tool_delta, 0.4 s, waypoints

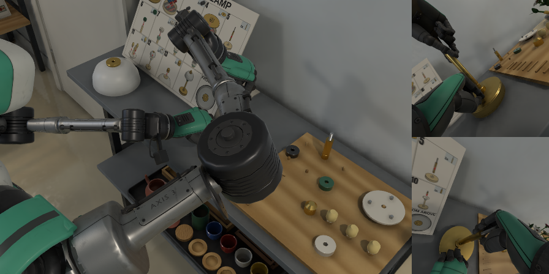R 68 613 746, 1 100 0, 94 -1 34, 0, tips 4 45 121, 28 55 126, 4 54 125, -10 43 56, -22 42 51. L 29 749 728, 47 86 19, -79 51 -33, 0, tips 9 -53 119, 16 -58 127, 6 -44 70, -10 -42 61, -21 -40 56. Base. Camera 770, 1 71 71, 100 -1 0

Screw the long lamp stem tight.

R500504500500499501500t515526487i491477490m501482490r500500500l501499501 L496509519496499499501t506506504i502516495m500500500r500500499l500500500 B500500500
